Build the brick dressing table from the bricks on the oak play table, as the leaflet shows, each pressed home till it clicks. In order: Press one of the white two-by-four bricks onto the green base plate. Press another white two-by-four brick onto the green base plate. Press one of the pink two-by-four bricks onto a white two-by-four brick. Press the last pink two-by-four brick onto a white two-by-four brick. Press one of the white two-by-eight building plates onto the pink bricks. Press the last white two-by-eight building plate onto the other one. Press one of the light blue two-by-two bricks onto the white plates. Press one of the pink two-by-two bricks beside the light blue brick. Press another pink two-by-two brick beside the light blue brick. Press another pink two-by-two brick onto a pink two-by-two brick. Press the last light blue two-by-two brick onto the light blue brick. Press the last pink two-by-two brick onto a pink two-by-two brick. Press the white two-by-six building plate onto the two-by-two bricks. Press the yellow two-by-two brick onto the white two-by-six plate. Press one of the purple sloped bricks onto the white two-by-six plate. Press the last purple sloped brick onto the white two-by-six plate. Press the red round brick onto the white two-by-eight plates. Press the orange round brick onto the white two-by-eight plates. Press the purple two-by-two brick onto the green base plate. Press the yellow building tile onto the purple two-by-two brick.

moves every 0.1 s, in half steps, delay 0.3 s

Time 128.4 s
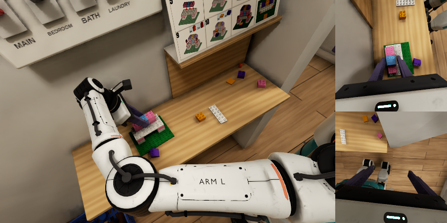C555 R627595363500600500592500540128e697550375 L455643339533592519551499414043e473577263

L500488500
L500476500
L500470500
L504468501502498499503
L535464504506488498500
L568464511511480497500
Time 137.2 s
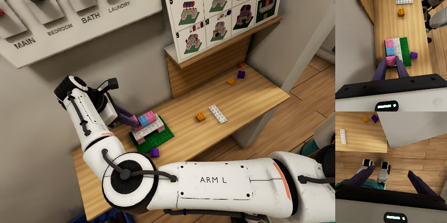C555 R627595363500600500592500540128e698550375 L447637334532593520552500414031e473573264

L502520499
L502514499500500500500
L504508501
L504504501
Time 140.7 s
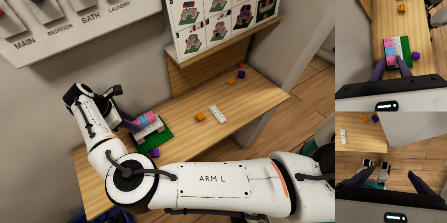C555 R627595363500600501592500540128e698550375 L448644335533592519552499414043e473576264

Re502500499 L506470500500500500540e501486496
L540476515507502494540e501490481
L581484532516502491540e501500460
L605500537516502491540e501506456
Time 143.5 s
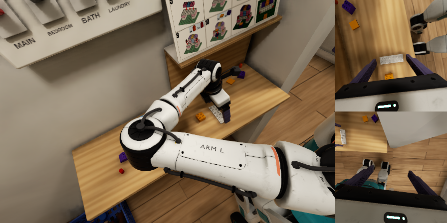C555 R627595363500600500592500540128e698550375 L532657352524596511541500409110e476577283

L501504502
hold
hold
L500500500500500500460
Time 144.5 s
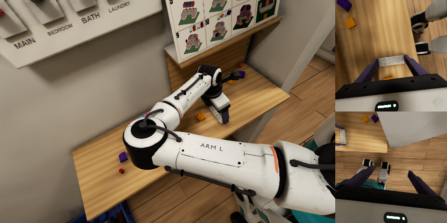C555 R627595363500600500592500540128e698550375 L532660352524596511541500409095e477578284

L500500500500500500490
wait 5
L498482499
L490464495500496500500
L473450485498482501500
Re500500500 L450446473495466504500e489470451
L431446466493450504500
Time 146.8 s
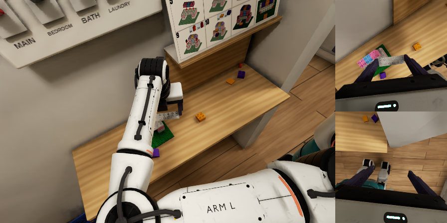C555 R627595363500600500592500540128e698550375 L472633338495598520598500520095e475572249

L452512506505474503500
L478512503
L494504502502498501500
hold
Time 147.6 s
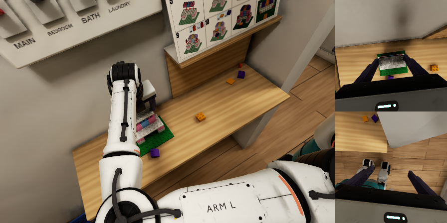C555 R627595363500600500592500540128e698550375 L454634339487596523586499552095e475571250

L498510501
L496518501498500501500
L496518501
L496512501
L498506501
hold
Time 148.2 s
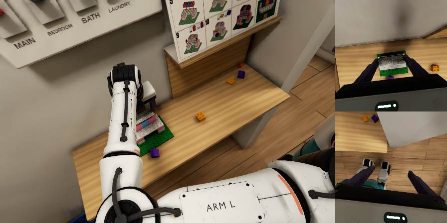C555 R627595363500600500592500540128e698550375 L453637339486597522586500552095e474572250

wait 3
L500514500
L500524500
L499534498
L501544498
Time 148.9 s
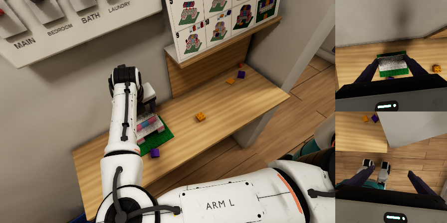C555 R627595363500600501592500540128e698550375 L453637339486596523586500552095e474572250

L501540498
hold
hold
L501522498
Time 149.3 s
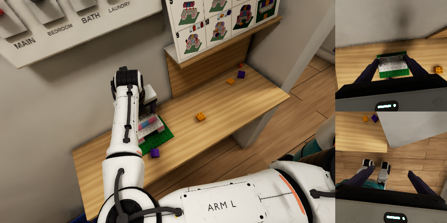C555 R628595363500600501592500540128e698550375 L453639340485596524586501552095e474572250

L501512496497500497514
L501508498497500497512
hold
hold
hold
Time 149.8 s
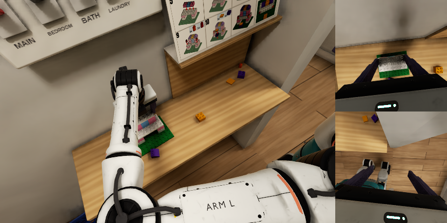C555 R627595363500600500592500539128e698550375 L453639340486596523586500552095e474572250

hold
hold
hold
L500488500
L507474502500500500460
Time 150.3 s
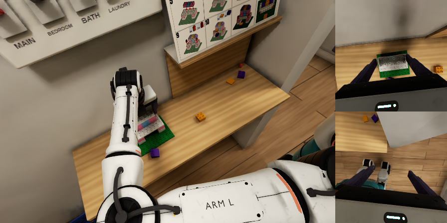C555 R627595363500600500592500540128e698550375 L453640339486597522586500552107e474572250

L533462507500500500460
L566458510500502500460
L595472511
L614494512499502498460
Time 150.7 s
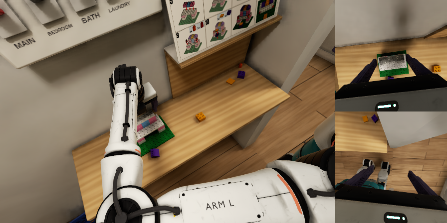C555 R627595363500600500592500540128e698550375 L456635340487597522586500552107e474572250

L619512514499502498466e497492526
L615526515e496490537
L611538515499502498500
L605548514499504498500
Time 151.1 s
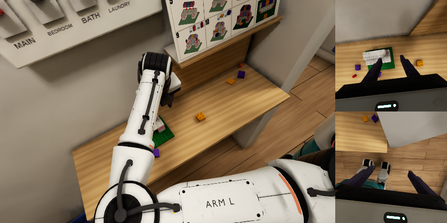C555 R627595363500600500592500540128e698550375 L480632343486596523586500551067e474570254

L598558514
L588564515
L563558514
L534548510
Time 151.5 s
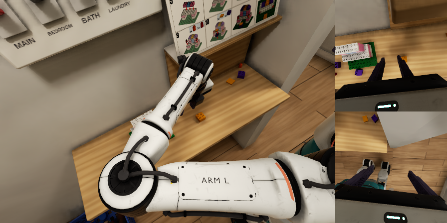C555 R627595363500600501592500540128e698550375 L503642346487597522587501549045e474571267

L514528504e502504512
L504508501502502499500
hold
hold
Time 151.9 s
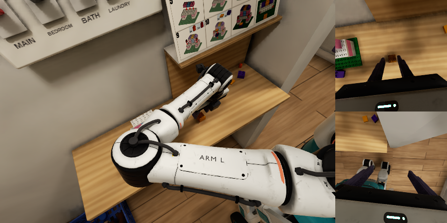C555 R627595363500600501592500540128e698550375 L512653348487597522587500549045e475573276

hold
L501512502
L501522504
L501528504
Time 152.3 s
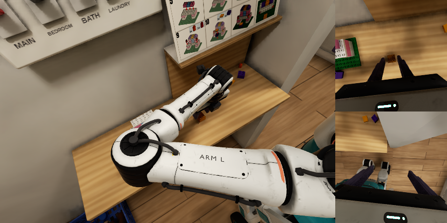C555 R627595363500600500592500540128e698550375 L512653348487596523587500549045e475573275

L499526504
L499518504
L501512502
L500506500
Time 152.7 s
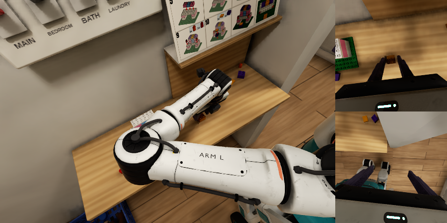C555 R627595363500600500592500540128e698550375 L512658349487596523587500549045e475575277

hold
hold
L500500500498500501460
L500500500498500501460
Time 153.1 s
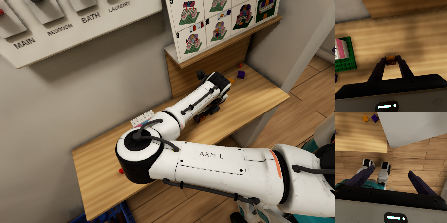C555 R627595363500600500592500540128e698550375 L512660349487596523587500549045e475576277

L500498500500500500460
hold
L498500501500500500469
hold
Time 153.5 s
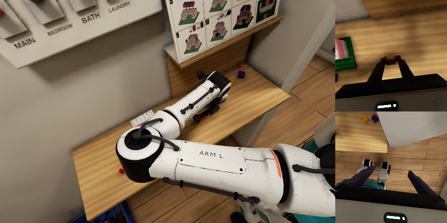C555 R627595363500600500592500540128e698550375 L513659349487597523587500548031e475576278

hold
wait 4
L501484498
L499464496
L476448490
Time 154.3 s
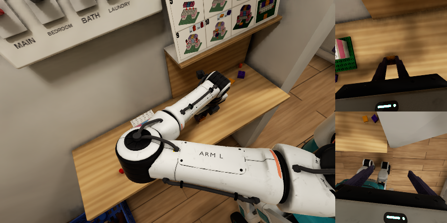C555 R627595363500600500592500540128e698550375 L512659349487597523587500548031e475576277

L448442486
L422440484500498500500
L406444485
L396446487500498500500e501488441
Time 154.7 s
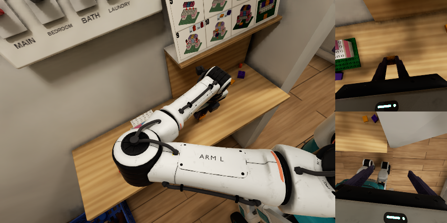C555 R627595363500600500592500540128e698550375 L509651348487597523588500548031e474573270

L392450489e503488447
L393456486500498500500
L393462484
L388468483499498502500
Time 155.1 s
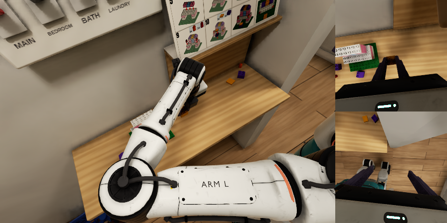C555 R627595363500600500592500540128e698550375 L488638345488597523587499549031e474570256

L391476485499496502500
L419494489
L451512490
L477512494
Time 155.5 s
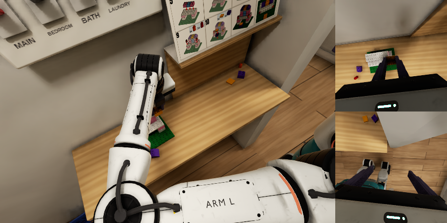C555 R627595363500600500592500540128e698550375 L463630341488597522586499551031e474570251

L494504500
hold
hold
hold
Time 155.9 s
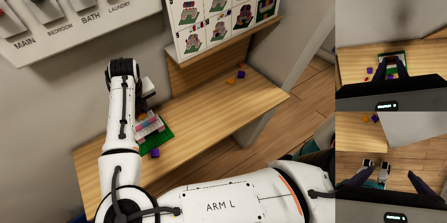C555 R627595363500600501592500540128e698550375 L454631339487597522586500551031e474571251

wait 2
L501510498502500501500
L501520498
L501518498
L499512498
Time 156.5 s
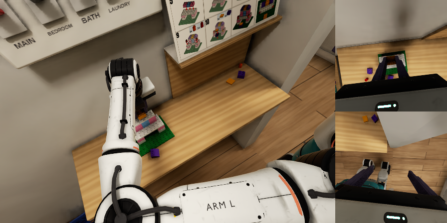C555 R627595363500600500592500540128e698550375 L454631340487597523586500551031e475571250

L499508498
hold
hold
hold
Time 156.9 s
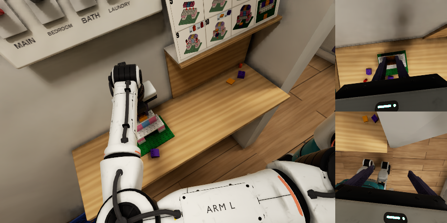C555 R627595363500600500592500540128e698550375 L454635339486596523586500551031e475572249

hold
L499510498
L499518496
L499524496
L499528498
L501528498
hold
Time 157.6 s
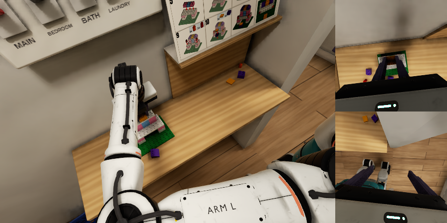C555 R627595363500600501592500540128e698550375 L454635339486596524586500551031e475572249

hold
hold
L501514496
L503504495497500497515
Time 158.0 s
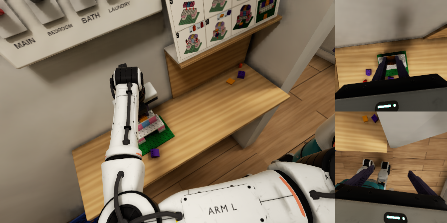C555 R627595363500600501592500540128e698550375 L454636339485596524586500552031e475572249

L503502497498500499512
hold
hold
hold
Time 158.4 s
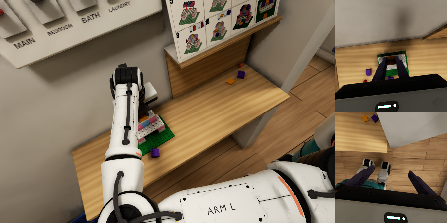C555 R627595363500600500592500539128e698550375 L454636339486596524586500552031e475572249

hold
hold
hold
hold
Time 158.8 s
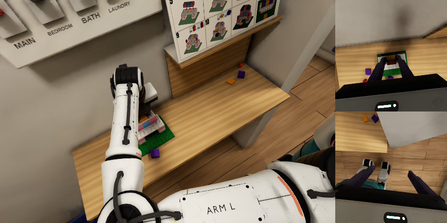C555 R627595363500600500592500540128e698550375 L454636339486596523586500552046e475572249

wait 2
L500490500
L498480501498498499500
L498476501
L499476498498504501503
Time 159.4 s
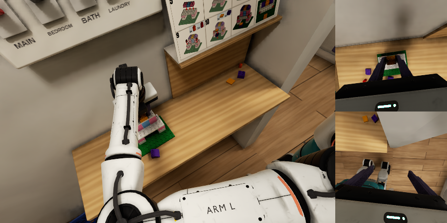C555 R627595363500600500592500540128e698550375 L454636339486596523586500552043e475572249

L494470487492518509500
L484466475484534517500
L478478469475550522500
L472496462470558526500e501490504
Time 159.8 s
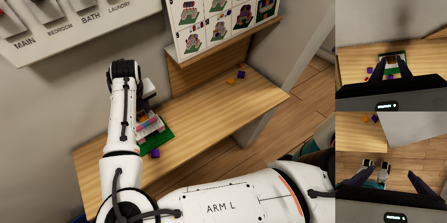C555 R627595363500600500592500540128e698550375 L454630338486597522587502549043e475571250

L471508461466560525500
L473514460463560522500
L473522460462560520500
L471526461462558518500
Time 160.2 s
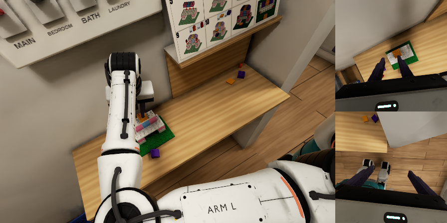C555 R627595363500600500592500540128e698550375 L449627331475596511597524511046e475570250

L471530459458556515500
L473532460456556513500
L473536460455554511500
L471540461457552509500
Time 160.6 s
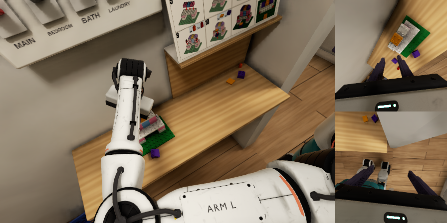C555 R627595363500600500592500540128e698550375 L442631322463593497585532459046e475571250

L472548456456550505500
L474554454457544504500
L476550468470530503500
L481542485484518501500
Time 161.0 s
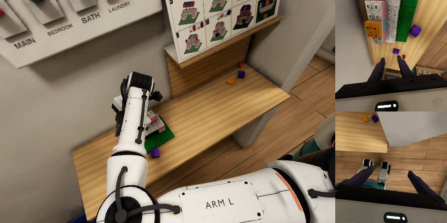C555 R627595363500600500592500540128e698550375 L436640313452586483558517420046e474573250

L491524497492508500500
hold
hold
hold
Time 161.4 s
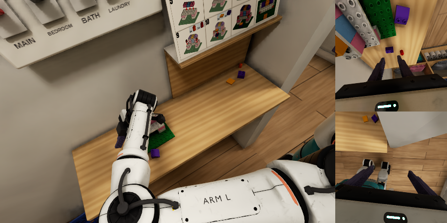C555 R627595363500600500592500540128e698550375 L431650307447581477540500408046e474575251

hold
L493514498
Re500502500 L484528496502498501500e499498504
L484534494
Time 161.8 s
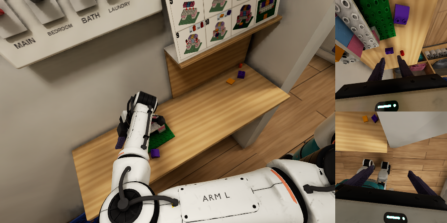C555 R627595363500600500592500540128e698550375 L431650307447581476540499408046e474575251

L489530497
L493522496
L494512500
L498506499
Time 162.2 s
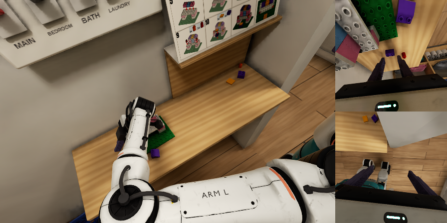C555 R627595363500600500592500540128e698550375 L428657306446581476541500409046e474575253

hold
hold
L500500500500500500460
L500500500500500500460
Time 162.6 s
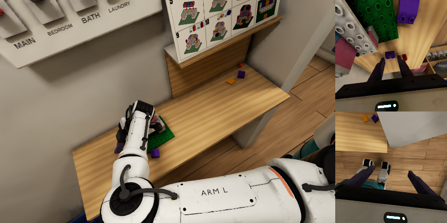C555 R627595363500600500592500540128e698550375 L428659306446581477541500409046e474575253

L500500500500500500460
L501500502500500500460
L500500500500500500490
L500500500500500500490
L500500500500500500490
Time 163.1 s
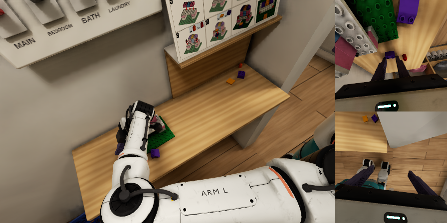C555 R627595363500600500592500540128e698550375 L428659306446581477541500409031e474575253

hold
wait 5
L502484501
L506466505
L515446521499498498500
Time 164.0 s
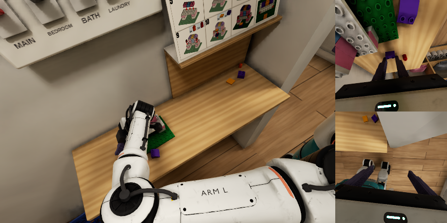C555 R627595363500600500592500540128e698550375 L428659306446581477541500409031e474575253

L525428541499496498500
L534416559500492500500
L539412568500490500500e498470570
L543416575498488501500e502466583
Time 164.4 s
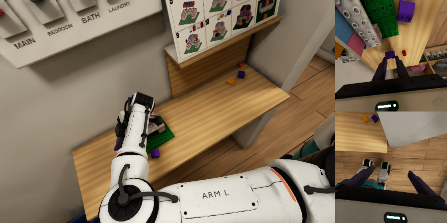C555 R627595363500600500592500540128e698550375 L431647310447582476542500409031e474573254

L545428574498488501500e508468588
L538460557500490500500
L524488537500494500500
L509502516500496500500
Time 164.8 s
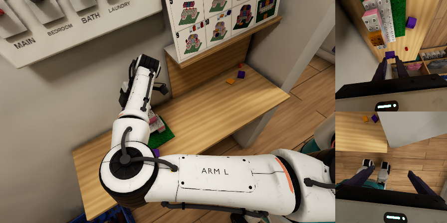C555 R627595363500600501592499540128e698550375 L440629326449581471549500413031e474567271

L502502506
hold
hold
hold
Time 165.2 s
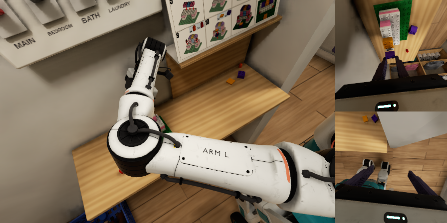C555 R627595363500600500592500540128e698550375 L443628331450581470552500415031e475566277

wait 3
L502512499
L504524499
L502526499
L500522500
L502516501
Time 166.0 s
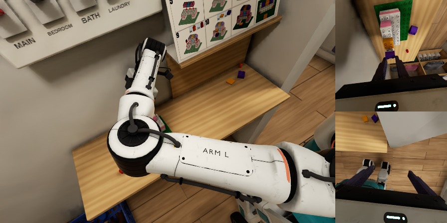C555 R627595363500600500592500540128e698550375 L444629331450581470552500415031e475567277

L503508503
L503504503
L501504502
L501504502501502498500
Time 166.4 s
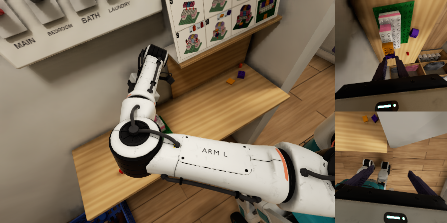C555 R627595363500600500592500540128e698550375 L444634331450581470552500415031e475568278

hold
hold
L500504500
hold
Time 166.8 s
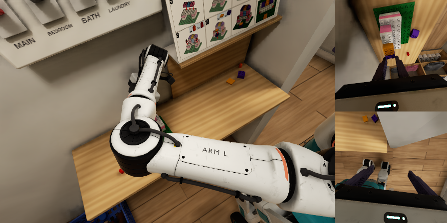C555 R627595363500600501592500540128e698550375 L444634332450582470552500415031e475568278

hold
L499504502
L497502505499498498500
L499502504
L501500502500500500500
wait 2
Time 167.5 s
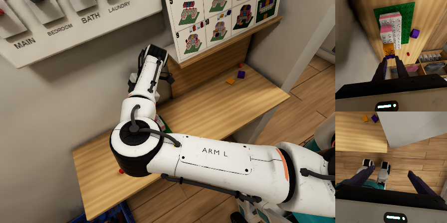C555 R627595363500600500592500540128e698550375 L444634332451582470553500415031e475568279

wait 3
L500510500
L498520501
L498528501
L498532501
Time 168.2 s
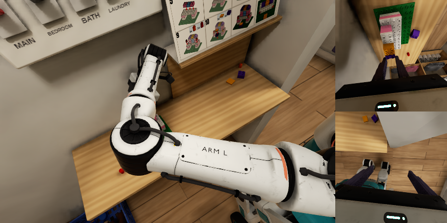C555 R627595363500600500592500540128e698550375 L444634332451582470552500415031e475568279

hold
hold
hold
L498518501
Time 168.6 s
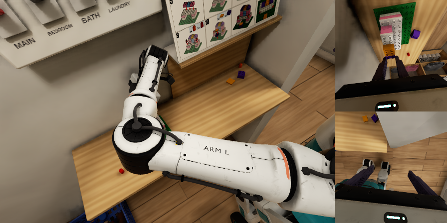C555 R628595363500600501592500540128e698550375 L444635332450581469553500415031e476569279

L498508501501502496514
L498504501501502496512
hold
hold
